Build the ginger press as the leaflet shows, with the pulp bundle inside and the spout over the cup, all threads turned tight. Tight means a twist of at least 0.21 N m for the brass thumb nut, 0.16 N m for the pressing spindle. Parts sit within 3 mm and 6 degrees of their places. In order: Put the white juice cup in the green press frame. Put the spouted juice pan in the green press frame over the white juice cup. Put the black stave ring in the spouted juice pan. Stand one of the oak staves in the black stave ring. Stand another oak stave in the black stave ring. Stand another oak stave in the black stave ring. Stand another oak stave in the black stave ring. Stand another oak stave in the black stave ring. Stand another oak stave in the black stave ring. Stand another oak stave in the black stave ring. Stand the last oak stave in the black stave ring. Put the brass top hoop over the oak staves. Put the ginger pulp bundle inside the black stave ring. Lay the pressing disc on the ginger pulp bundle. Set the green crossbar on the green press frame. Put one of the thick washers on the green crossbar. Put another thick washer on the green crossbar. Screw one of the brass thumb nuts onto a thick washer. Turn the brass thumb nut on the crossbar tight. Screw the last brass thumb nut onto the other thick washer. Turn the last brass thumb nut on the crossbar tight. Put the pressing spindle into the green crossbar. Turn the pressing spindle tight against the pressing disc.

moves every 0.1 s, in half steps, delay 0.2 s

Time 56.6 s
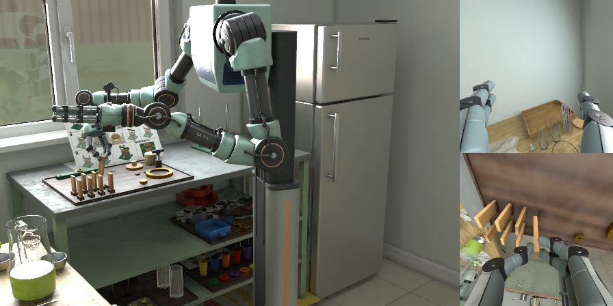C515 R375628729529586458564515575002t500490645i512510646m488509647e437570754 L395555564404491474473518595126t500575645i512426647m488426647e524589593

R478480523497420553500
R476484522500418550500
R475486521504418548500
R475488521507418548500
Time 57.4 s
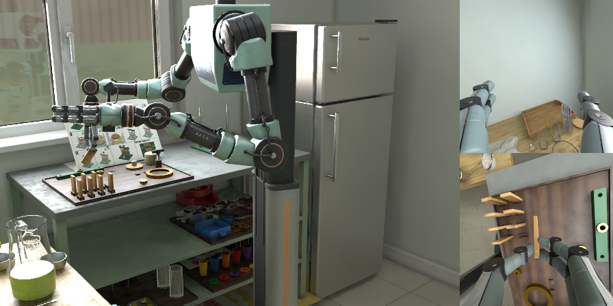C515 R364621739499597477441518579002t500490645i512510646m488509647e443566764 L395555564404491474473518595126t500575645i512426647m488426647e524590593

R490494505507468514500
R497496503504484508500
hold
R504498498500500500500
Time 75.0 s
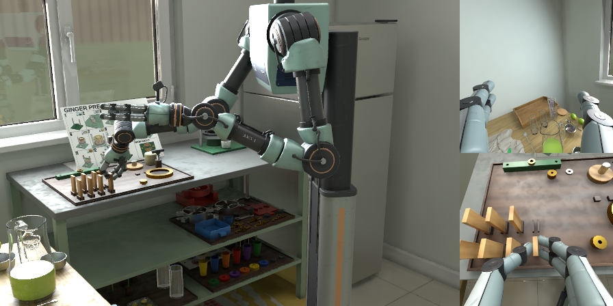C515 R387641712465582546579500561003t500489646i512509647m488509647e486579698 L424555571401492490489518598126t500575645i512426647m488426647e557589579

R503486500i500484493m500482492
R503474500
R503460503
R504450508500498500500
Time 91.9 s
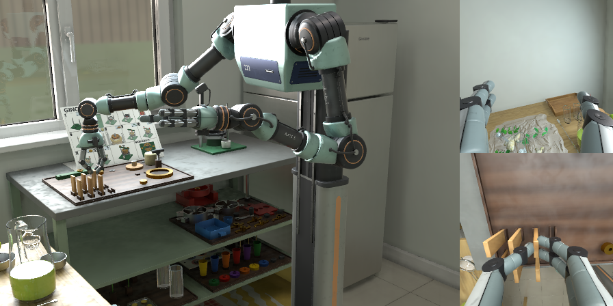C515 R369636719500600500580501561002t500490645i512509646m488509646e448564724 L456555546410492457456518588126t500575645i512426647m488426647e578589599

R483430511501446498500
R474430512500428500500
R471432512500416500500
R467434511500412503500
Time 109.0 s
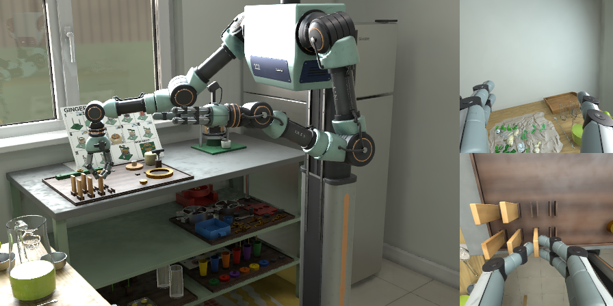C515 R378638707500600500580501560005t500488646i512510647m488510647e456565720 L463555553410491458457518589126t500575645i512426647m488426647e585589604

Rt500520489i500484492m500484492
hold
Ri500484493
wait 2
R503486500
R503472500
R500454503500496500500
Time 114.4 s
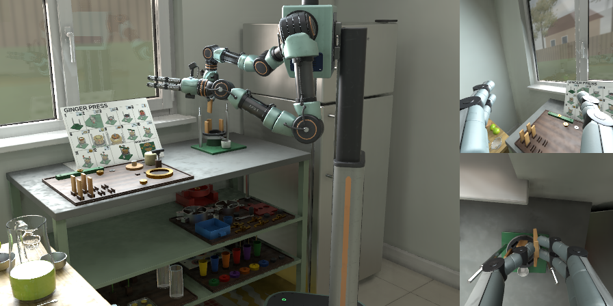C515 R472601909493599514571495571002t500490645i512509646m488509646e540552855 L437555709404492526524518595126t500575645i512426647m488426647e563589670

R529564462490422487500
R523560467492438491500
R512544476494460495500
R506524487497482497500
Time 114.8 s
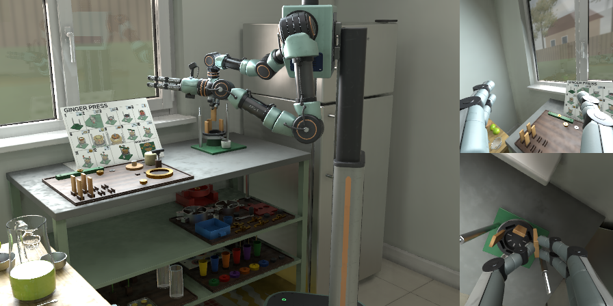C515 R476610904498600507537494593002t500490645i512509646m488509646e543557854 L437555710404491526524518595126t500575645i512426647m488426647e563589670

R502506494498494499500t500519490i500483492m500484493
hold
hold
R504498498
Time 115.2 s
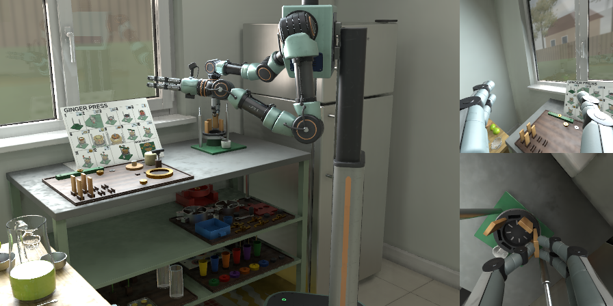C515 R478619900500600503513497599002t500490645i512509646m488509646e544559852 L437555709404492526524518595126t500575645i512426647m488426647e563589670

R504502495502500501500
R501506493
R501506490502500501500
R501506493502500501500
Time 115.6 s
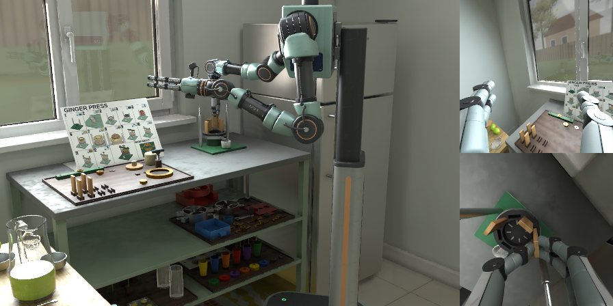C515 R479619900500600503513497599002t500490645i512509646m488509646e544559852 L437555710404491526524518595126t500575645i512426647m488426647e563589670

R502508494
R503510497
R504510498
R501510498
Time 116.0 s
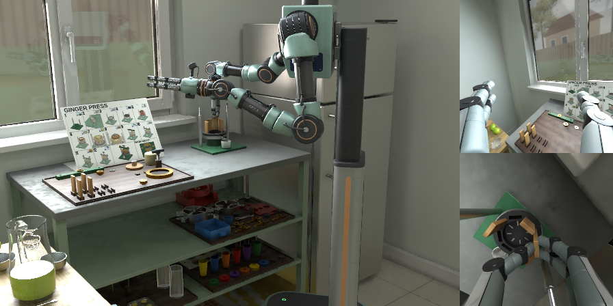C515 R478621899500600504513496599002t500490645i512509646m488509646e544560851 L437555709404492526524518595126t500575645i512426647m488426647e563589670

R501510498
R501508498
R503506497
R503504497
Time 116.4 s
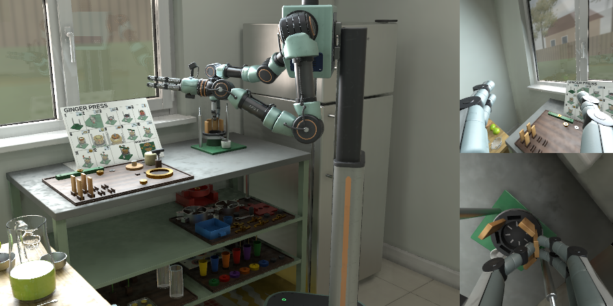C515 R478623899500600504513496599002t500490645i512509646m488509646e544560851 L437555710404492526524518595126t500575645i512426647m488426647e563589670

hold
hold
hold
Rt500512495i500489496m500490496
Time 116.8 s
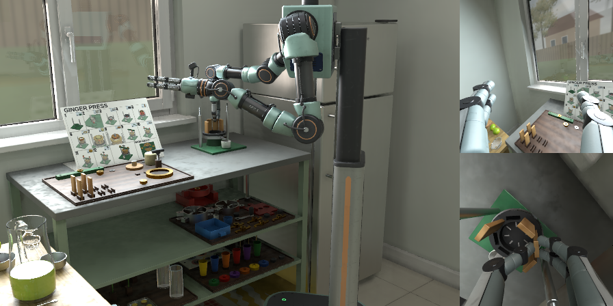C515 R478625899500600504513496599003t500490645i512510647m488510647e544561851 L437555709404492526524518595126t500575645i512426647m488426647e563589670

Rt500502499i500498499m500498499
Rt500499500i500501500m500501500
Rt500498500i500503500m500502500
Rt500497500i500503500m500503500
Rt500497500i500503500m500503500
hold
Rt500498500i500502500m500502500
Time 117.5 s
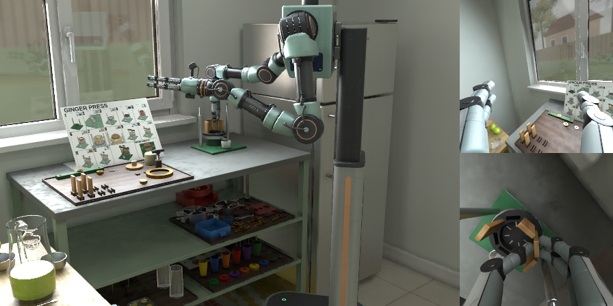C515 R478625899500600504513496599009t500487645i512513647m488512647e544561851 L437555709404492526524518595126t500575645i512426647m488426647e563589670

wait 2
R501488498t500498500i500502500m500502500
R500462497
R498434496500510500500
R493416489500532500500
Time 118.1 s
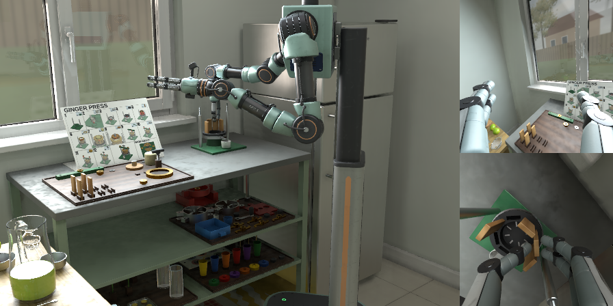C515 R478624899500600504513496599015t500484645i512515647m488515647e544561851 L437555709404492526524518595126t500575645i512426647m488426647e563589670

R487408484500556500500
R480406480498572499500
R478416479498574499500
R483432480498564499500
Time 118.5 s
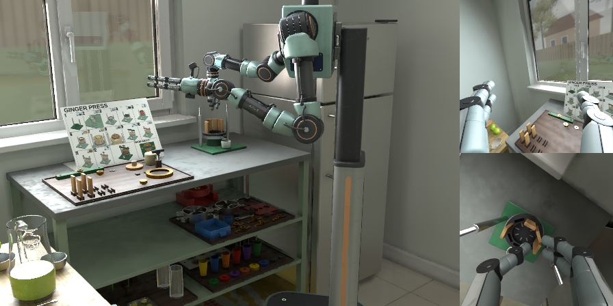C515 R476607897500600504539496592017t500483646i512516647m488516647e544559852 L437555710404491526524518595126t500575645i512426647m488426647e563589670

R489452485500546500500
R496476492500522500500
hold
hold
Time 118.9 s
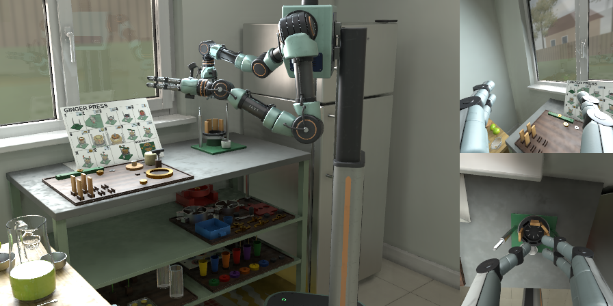C515 R473595894502600503570496571017t500483646i512516647m488516647e538554852 L437555709404492526524518595126t500575645i512426647m488426647e563589670

hold
B501501502
B504505509
B510512520
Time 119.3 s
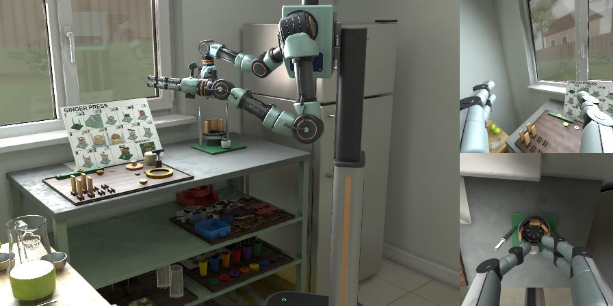C515 R473595894503600503572496569017t500483646i512516647m488516647e538554852 L437555709404491526524518595126t500575645i512426647m488426647e563589670

R498496493500500500500 B516519533
B522526545
B527533557
B531539566
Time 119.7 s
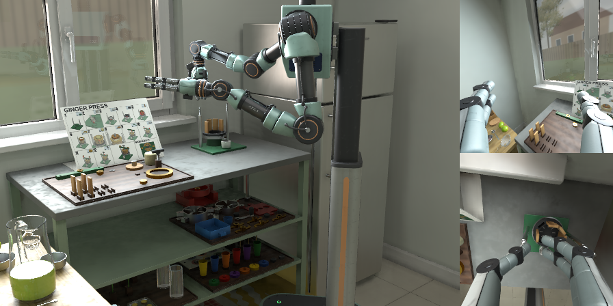C515 R457595882502600502567497574017t500483646i512516647m488516647e528554846 L434555696402491519517518597126t500575645i512426647m488426647e562589666

B534543573
B535546577
B536548580
B537549582
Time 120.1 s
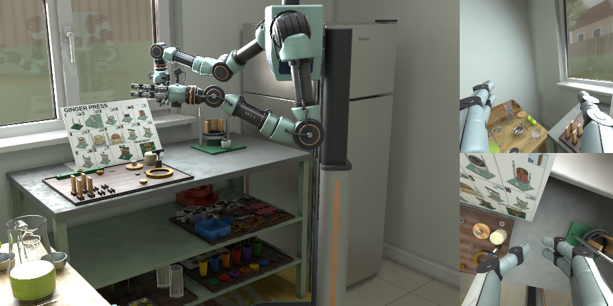C515 R415595841502600503552497586017t500483646i512516647m488516647e494554821 L428556654400492500499518598126t500575645i512426647m488426647e561589650

B537548582
B535545577
B532542571
B530539565
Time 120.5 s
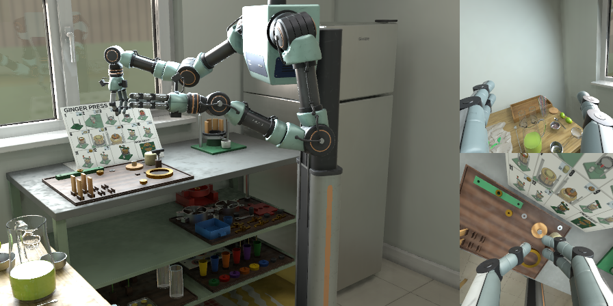C515 R378595783501600503531496595017t500483646i512516647m488516647e459554782 L433556604403492477476518596126t500575645i512426647m488426647e563589631

B526532555
B520525544
B515519534
B509511521
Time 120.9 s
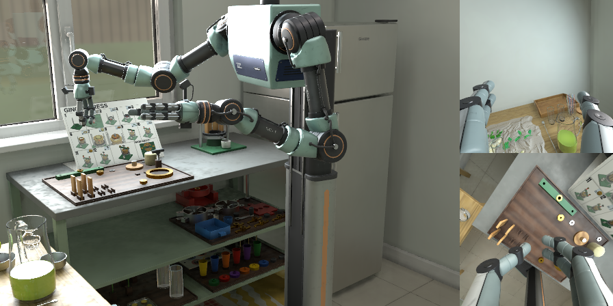C515 R359594734500600504514496599017t500483646i512516647m488516647e438554746 L445556567408492461460517590126t500575645i512426647m488426647e568589616

hold
hold
hold
hold
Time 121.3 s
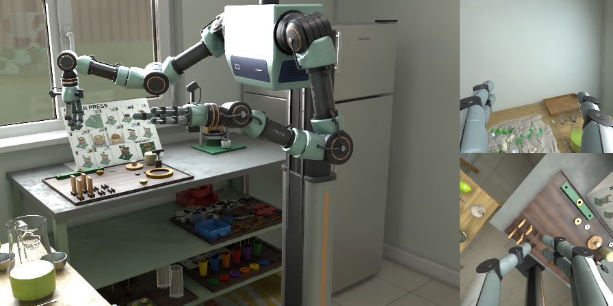C515 R355594719500600504509496600017t500483646i512516647m488516647e432554731 L450556557411492456455517588126t500575645i512426647m488426647e571589611

hold
hold
hold
hold
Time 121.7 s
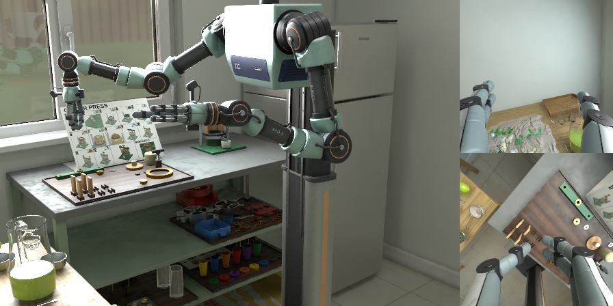C515 R355595721500600503509497600017t500483646i512516647m488516647e432554732 L449555558411491456455518588126t500575645i512426647m488426647e570589612

hold
hold
R508526494499522502500
R514558483499546502500
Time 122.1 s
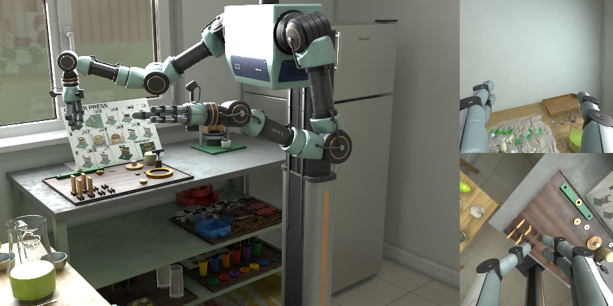C515 R355595720500600503509497600017t500483646i512516647m488516647e432554732 L449555558411491456455518588126t500575645i512426647m488426647e570589612

R521588476497566500500
R522602474497576500500
R523610475497576503500
R524606478497572503500
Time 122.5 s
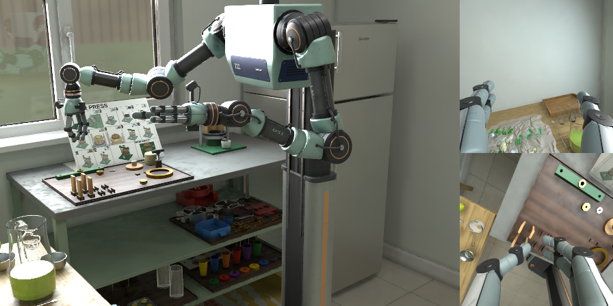C515 R358608717501600502542498591017t500483646i512516647m488516647e435558731 L449555558411492456455518588126t500575645i512426647m488426647e570589612

R520588483497554503500
R511562491499534502500
R507534495499516502500
hold
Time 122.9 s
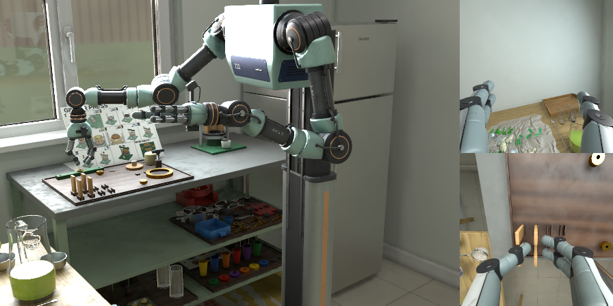C515 R361628713500600500577500564017t500483646i512516647m488516647e439564728 L449555558411491456455518588126t500575645i512426647m488426647e570589612

hold
hold
hold
R503514500
R503530500
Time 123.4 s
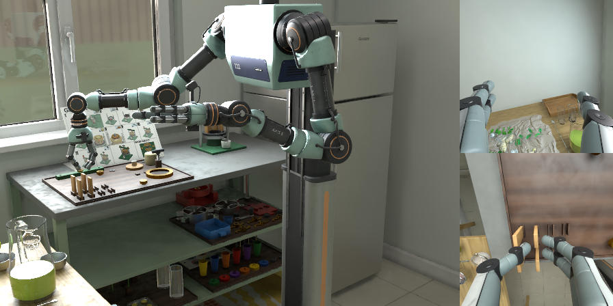C515 R362631712500600500580500561017t500483646i512516647m488516647e440565727 L449555558411491456455518588126t500575645i512426647m488426647e570589612

R503534500501500498500
R503524500
R503514500
R503506500
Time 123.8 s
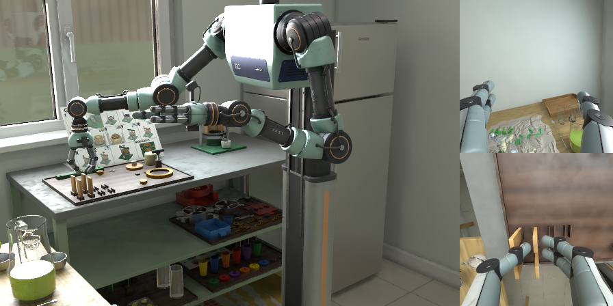C515 R362636713500600500579500561017t500483646i512516647m488516647e439564726 L449555558411492456455518588126t500575645i512426647m488426647e570589612

hold
hold
Rt500504500i500495500m500495500
Rt500505500m500494500
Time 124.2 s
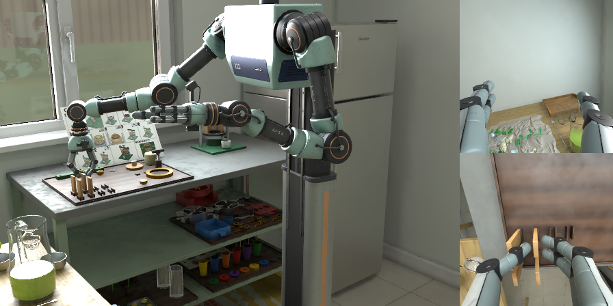C515 R362639712501600500579499561017t500483646i512516647m488516647e439564725 L449555558411491456455518588126t500575645i512426647m488426647e570589612

Rt500505500i500494500
Rt500505500i500494500m500494500
Rt500505500i500494500m500494500
Rt500501499i500499499m500499499
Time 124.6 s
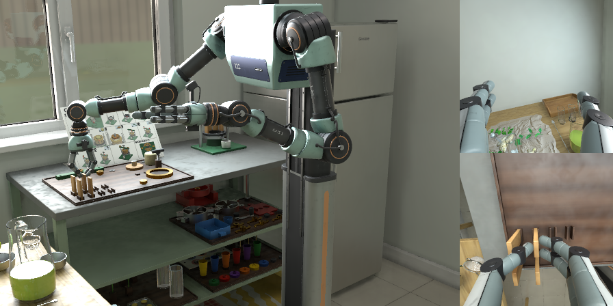C515 R362639712501600500579499561007t500487646i512511647m488511647e439564725 L449555558411492456455518588126t500575645i512426647m488426647e570589612

Rt500508496i500494497m500494497
Rt500516492i500488494m500488494
Rt500521489i500483492m500484492
Rm500484492
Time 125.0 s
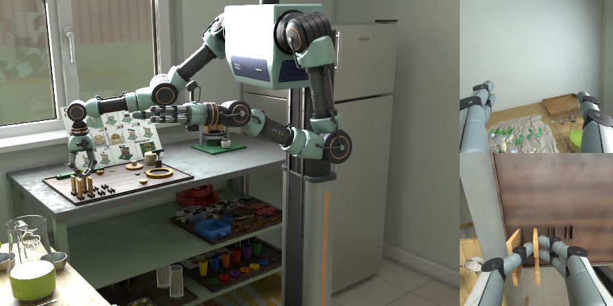C515 R362639713501600500579499561004t500488645i512510647m488510647e439564725 L449555558411491456455518588126t500575645i512426647m488426647e570589612

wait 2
R503484500
R503468500
R500450503500492500500
R497440503500478500500
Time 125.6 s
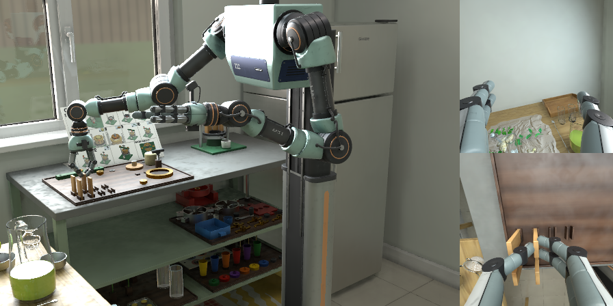C515 R362638712501600500579499561002t500490645i512509646m488509646e439564725 L449555558411491456455518588126t500575645i512426647m488426647e570589612

R491432508498456499500
R484434513498436499500
R477438518499420502500
R476442516497410503500
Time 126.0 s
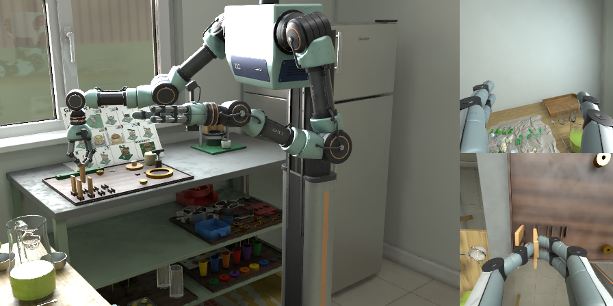C515 R361627713501600500569499572002t500490645i512509646m488509646e439564728 L449555558411491456455518588126t500575645i512426647m488426647e570589612

R475444518497406503500
R473446516499406504500
R473448516500406506500
R475450518499404507500
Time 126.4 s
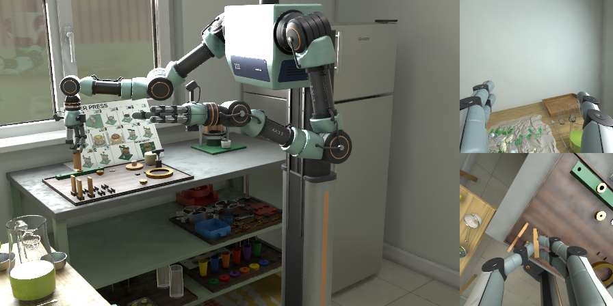C515 R355615717500600499515501599002t500490645i512509646m488509646e434558729 L449555558411492456455518588126t500575645i512426647m488426647e570589612

R476454516499412507500
R478458513500422506500
R483466511502436507500
R491474508500452506500
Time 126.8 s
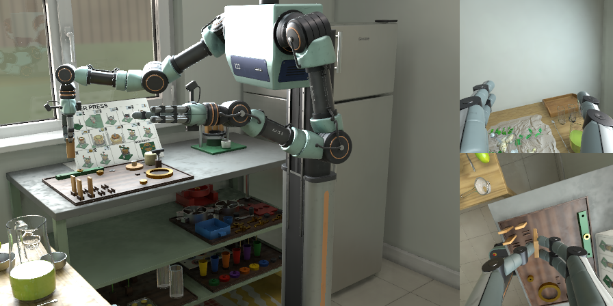C515 R349605720496600497452501588002t500490645i512509646m488509646e430552730 L449555558411491456455518588126t500575645i512426647m488426647e570589612

R496484505500474503500
hold
hold
R504498498
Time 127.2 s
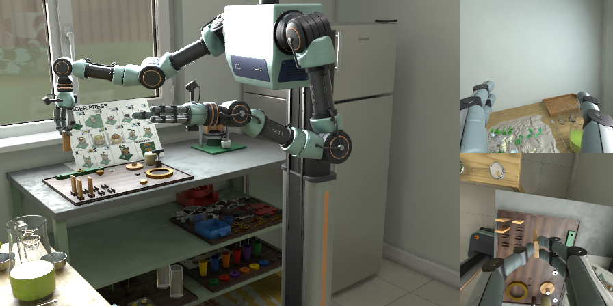C515 R346600722494600496425499566002t500490645i512509646m488509646e429548731 L449555558411492456455518588126t500575645i512426647m488426647e570589612

hold
B497497494
B492491482
B486483469
B481477457
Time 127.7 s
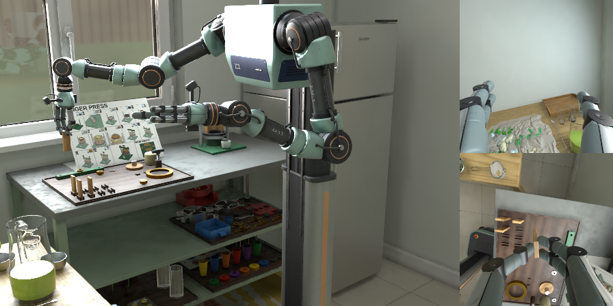C515 R346600723495600496425499566002t500490645i512509646m488509646e429548731 L449555558410492457456518588126t500575645i512426647m488426647e570589612

B475471446
B470467435
B467463428
B465461423
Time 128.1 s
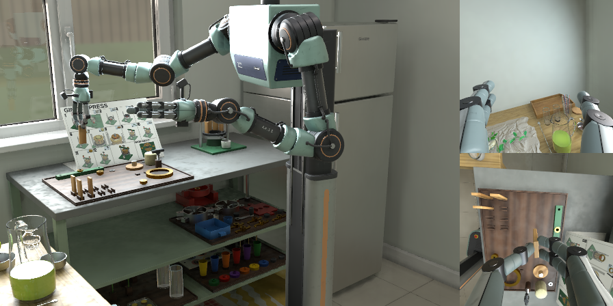C515 R355600755494600497433498574002t500490645i512509646m488509646e439549755 L439556580406492467466518592126t500575645i512426647m488426647e566589620

B463460420
B461460419
B462460421
B465462424
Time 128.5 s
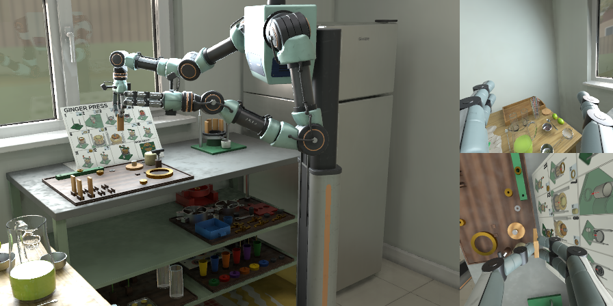C515 R383601815494600498451499587002t500490645i512509646m488509646e464548796 L426555626401492488487518598126t500575645i512426647m488426647e559589637

B467464428
B471468436
B475472446
B482479458
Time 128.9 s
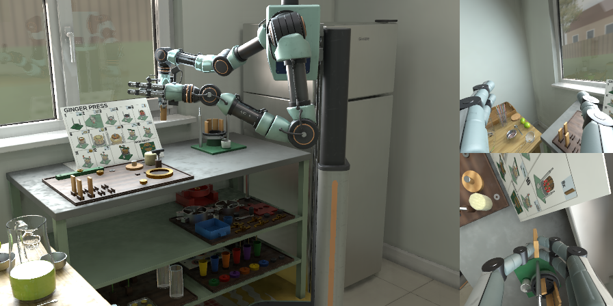C515 R424601867493600499470499596002t500490645i512509646m488509646e498548830 L425555673401491510508518598126t500575645i512426647m488426647e556589654

B487485471
B493492484
hold
hold
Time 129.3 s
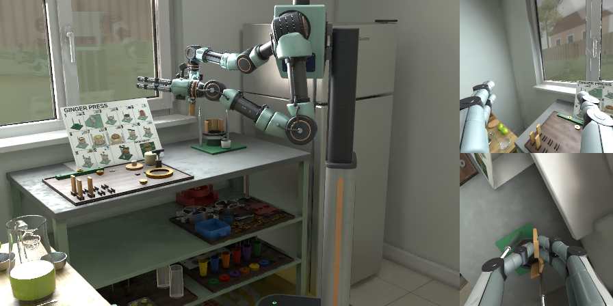C515 R453600893493600500483499599002t500490645i512509646m488509646e521548847 L430555700403491522520518596126t500575645i512426647m488426647e556589665

hold
hold
hold
hold
